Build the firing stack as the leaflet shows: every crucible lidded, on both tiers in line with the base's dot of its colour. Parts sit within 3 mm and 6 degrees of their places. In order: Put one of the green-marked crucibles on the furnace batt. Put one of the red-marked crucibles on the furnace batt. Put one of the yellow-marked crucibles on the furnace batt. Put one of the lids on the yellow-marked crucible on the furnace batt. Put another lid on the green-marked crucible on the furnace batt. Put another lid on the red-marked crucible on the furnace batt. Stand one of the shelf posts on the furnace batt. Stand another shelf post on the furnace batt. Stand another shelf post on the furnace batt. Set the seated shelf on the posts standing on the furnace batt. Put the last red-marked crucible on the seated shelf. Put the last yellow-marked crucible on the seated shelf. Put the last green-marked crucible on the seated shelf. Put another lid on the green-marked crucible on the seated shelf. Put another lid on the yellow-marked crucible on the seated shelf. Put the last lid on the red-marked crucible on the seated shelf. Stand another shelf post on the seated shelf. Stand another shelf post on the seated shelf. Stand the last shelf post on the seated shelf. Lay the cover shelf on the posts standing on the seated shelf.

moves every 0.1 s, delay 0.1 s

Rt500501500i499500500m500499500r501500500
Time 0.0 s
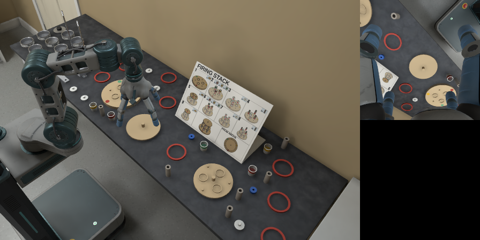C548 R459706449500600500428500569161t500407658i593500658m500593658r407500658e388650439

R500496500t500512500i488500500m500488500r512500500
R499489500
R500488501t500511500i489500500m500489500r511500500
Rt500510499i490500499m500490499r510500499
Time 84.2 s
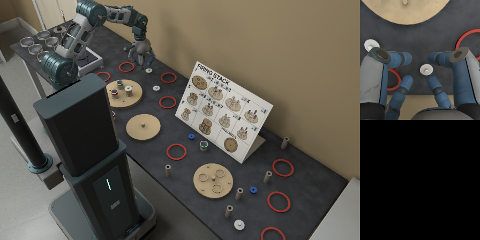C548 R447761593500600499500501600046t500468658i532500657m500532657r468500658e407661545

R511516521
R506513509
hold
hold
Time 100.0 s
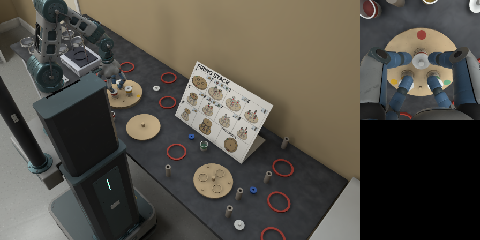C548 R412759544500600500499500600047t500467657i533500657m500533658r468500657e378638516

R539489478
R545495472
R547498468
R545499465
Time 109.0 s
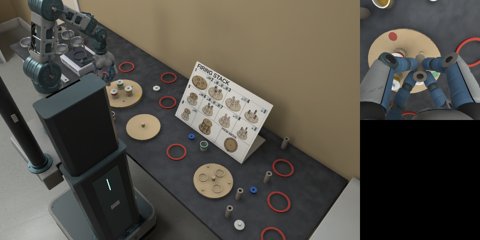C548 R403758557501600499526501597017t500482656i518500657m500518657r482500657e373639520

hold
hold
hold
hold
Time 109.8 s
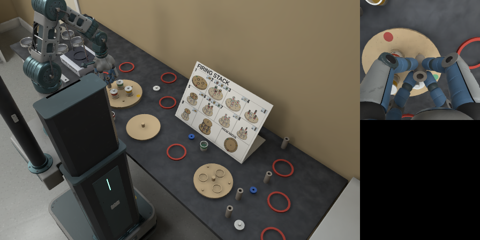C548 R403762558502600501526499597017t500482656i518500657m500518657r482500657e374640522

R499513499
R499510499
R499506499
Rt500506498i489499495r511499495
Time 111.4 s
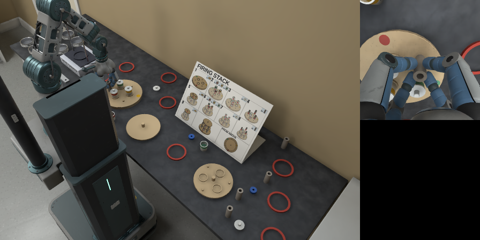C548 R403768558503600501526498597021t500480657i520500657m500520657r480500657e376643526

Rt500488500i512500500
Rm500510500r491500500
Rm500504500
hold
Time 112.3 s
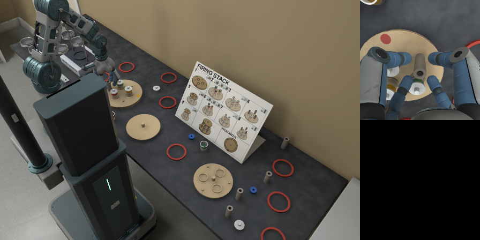C548 R402765558503600501526498597046t500467657i533500657m500532657r468500657e375641524

R514470492
R526478484500499500500
R537488476
R543496472500499500500
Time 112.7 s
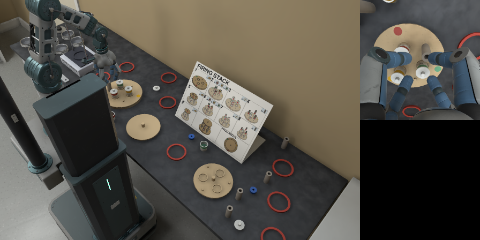C548 R408753554503600502525498597046t500467657i533500657m500533657r468500657e372637515

R545499470499498500500
R546498469499497500500
R545497467499497500500
R543498464500497500500
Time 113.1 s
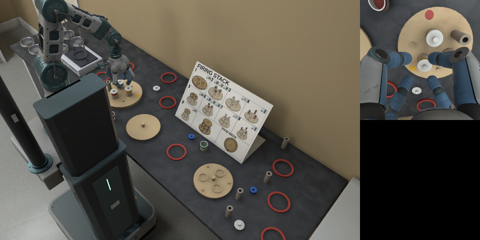C548 R427752542503600501522498598046t500467657i533500657m500533657r468500657e381636513

R542499462500496500500
R542499461499496500500
R541498461499497500500
R540498460500497500500
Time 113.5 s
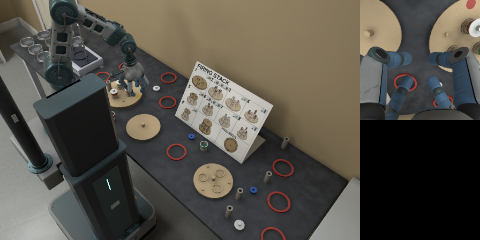C548 R445751526502600501516498599046t500467657i533500657m500533657r468500657e393637509

R540498458500497500500
R541499457499497500500
R540500457499497500500
R538501457499496500500
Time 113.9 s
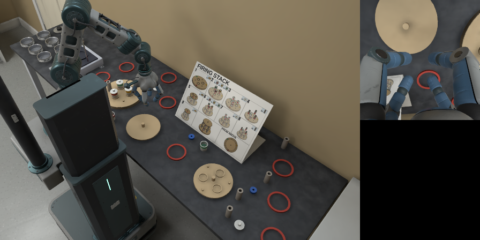C548 R462750508501600501512499599046t500467657i533500657m500532657r468500657e407638504

R535502458500496500500
R532502459500497500500
R531500458499497500500
R532499456499497500500
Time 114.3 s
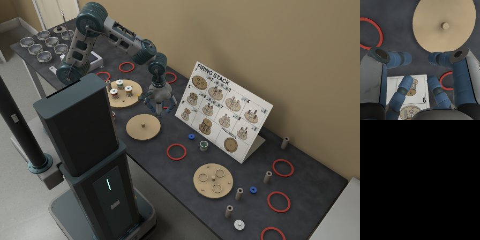C548 R477751490500600501506499600046t500467657i533500657m500532657r468500657e421642496

R531499453500497500500
R529500452500498500500
R527502453
R525504455499499499500
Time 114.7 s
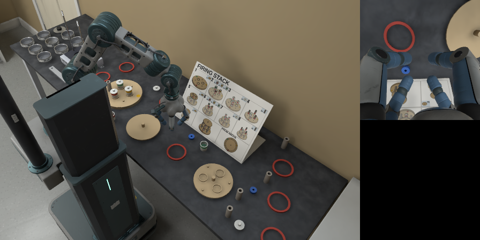C548 R490751471499600501502499600046t500467657i533500657m500533657r468500657e433645486

R518508467
R509512481
R503510493
hold
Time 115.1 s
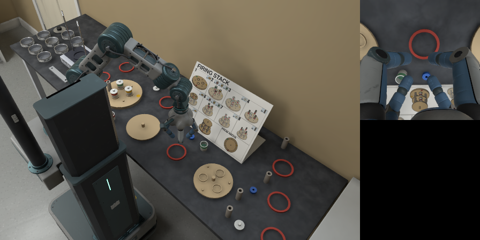C548 R498754456500600500501500600046t500467657i533500657m500532657r468500657e442650478

R500501500
hold
hold
hold
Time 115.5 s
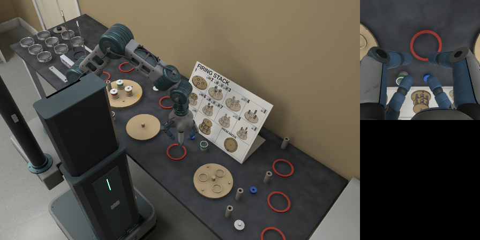C548 R499755456500600500501500600046t500467657i533500657m500532657r468500657e442650477

B498500500
B492500500
B482500500
B471500501
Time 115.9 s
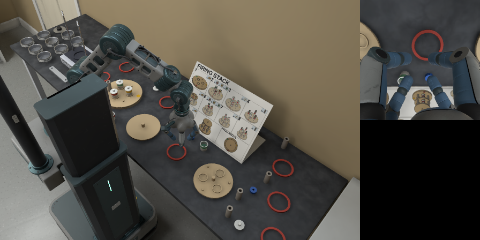C548 R499755455500600500501500600046t500467657i533500657m500533657r468500657e443650477

B461500501
B452500501
B445500501
B440500502
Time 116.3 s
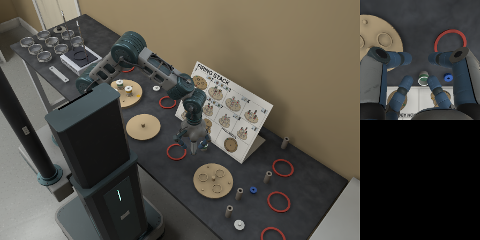C548 R513755442500600500501500600046t500467657i533500657m500533657r468500657e455650465

B436500502
B434500502
B435500502
B437500503
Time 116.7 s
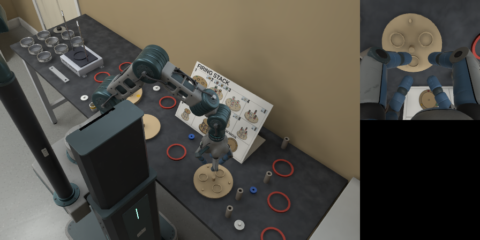C548 R531755425500600500500500600046t500467657i533500657m500533657r468500657e474650446

B441500502
B447500502
B454500501
B462500501
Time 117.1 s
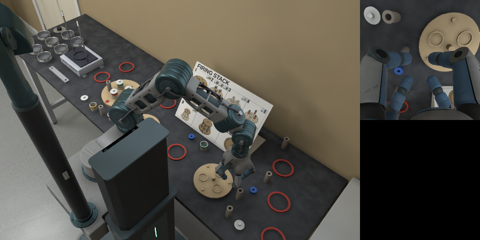C548 R551755405500600500500500600046t500467657i533500657m500533657r468500657e492650428

B472500501
B483500501
hold
hold
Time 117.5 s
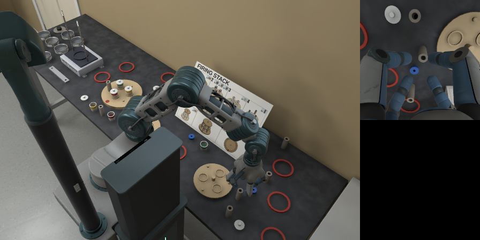C548 R559755398500600500499500600046t500467657i533500657m500532657r468500657e502650419

hold
hold
hold
hold
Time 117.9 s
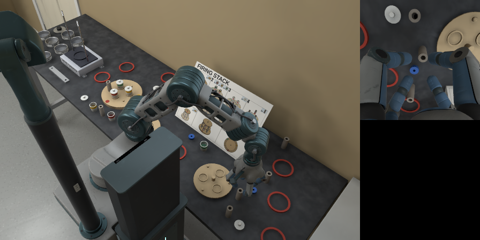C548 R559755398500600500499500600046t500467657i533500657m500532657r468500657e502650419

R498509502
R497519503
R496530504
R497535505
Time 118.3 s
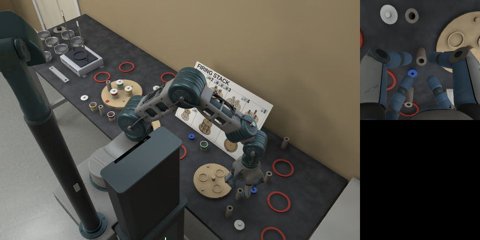C548 R558761399500600500499500600046t500467657i533500657m500532657r468500657e503652419

R498532503
R499523500
R500511499
R500503499
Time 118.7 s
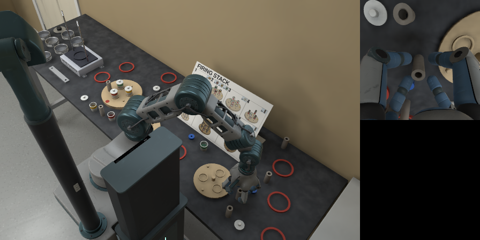C548 R557772400500600500499500600046t500467657i533500657m500533657r468500657e507657418

R500500500
hold
Rt500504500i496500500m500495500r504500500
hold
Ri496500500m500495500r504500500
Rt500504500i496500500m500495500r504500500
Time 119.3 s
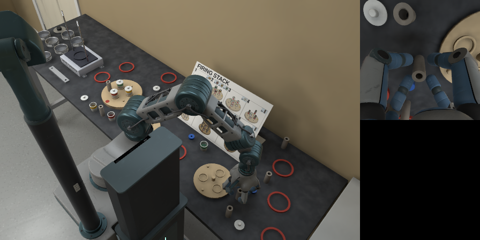C548 R557773400500600500499500600039t500471657i530500657m500529657r471500657e508658417

Ri496500500m500495500r504500500
Rt500504500i496500500m500495500r504500500
Rt500504500i496500500m500495500r504500500
Ri496500500m500495500r504500500
